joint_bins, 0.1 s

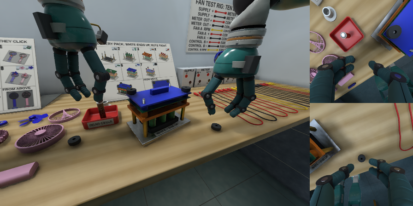R joints 88 73 -70 121 -92 83 -17, 420 -214 69, 0 0 -100, -9 -100 0, 34, tips 0 -26 145, 12 25 147, -12 25 147. L joints 96 57 -65 116 -89 93 -39, 428 114 123, 0 0 -100, -47 -88 0, 33, tips 0 26 146, 12 -25 146, -12 -25 146. Torso joints 433. Head -6 25. Camera 195 -10 202, 90 -9 -42, -10 -99 0

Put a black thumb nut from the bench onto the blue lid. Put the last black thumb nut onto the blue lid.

128 128 128 128 128 128 128 70 128 128 128 128 128 128 128 128 128 125 134 123 133 125 122 163 68 128 128 128 128 128 128 128 128 128 128 128 128
